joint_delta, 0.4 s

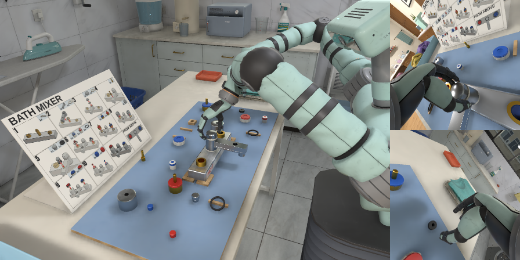R joints 132 82 -116 110 -138 111 -95, 541 -371 111, 0 0 -100, 31 -95 0, 33, tips 12 8 104, 12 70 106, 5 37 62. L joints 141 25 -111 85 135 -105 165, 549 -2 110, 0 0 -100, -61 -80 0, 46, tips 13 -10 104, 20 -69 106, 5 -69 106. Torso joints 132. Base. Camera 265 759 587, 36 -79 -50, -92 -40 -3

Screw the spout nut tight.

R500500500500500499500501t500500500i500500500m500500499 L500499500500500500499488t500494500i500506500m500507500 B500500500
